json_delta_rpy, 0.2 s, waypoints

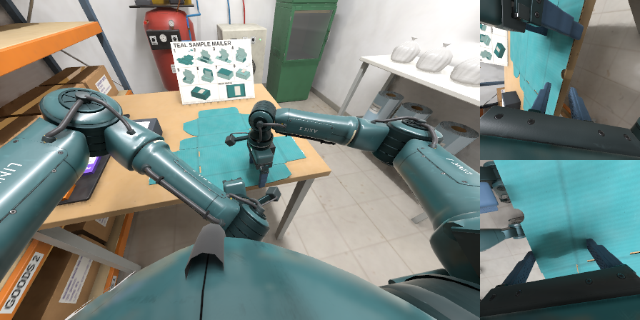R 444 -122 16, -2 0 -100, 100 7 -2, 99. L 366 -27 31, 77 5 -64, -64 -5 -77, 35. Base. Camera 107 -12 435, 69 -11 -72, -15 -99 0

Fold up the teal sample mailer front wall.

{"right": {"position": {"x": -0.5, "y": 0.4, "z": -5.1}, "rotation": {"roll": -0.4, "pitch": 7.1, "yaw": 0.0}, "grip": 0.87}, "left": {"position": {"x": 4.1, "y": 0.4, "z": -1.0}, "rotation": {"roll": 0.0, "pitch": 0.1, "yaw": 0.0}}}
